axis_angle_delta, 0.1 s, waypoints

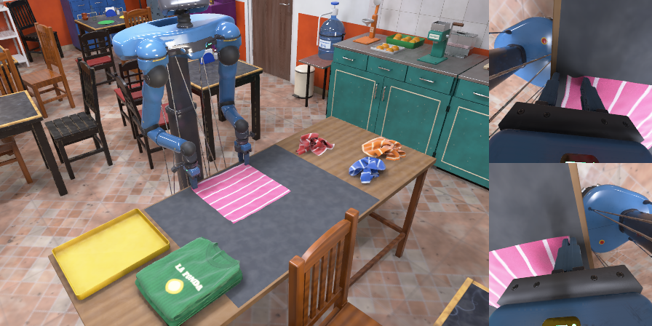R 260 -195 813, 5 0 -100, -100 7 -5, 2. L 262 141 818, 3 1 -100, 100 -2 3, 42. Base. Camera 1628 -953 1981, -65 52 -56, 64 76 -3

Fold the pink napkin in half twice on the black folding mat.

right position: 0.0 0.0 -0.2; rotation: -0.04 -0.84 0.55 0.4; gripper: 0.0
left position: 0.1 0.1 -0.7
base: 0.0 0.0 0.0
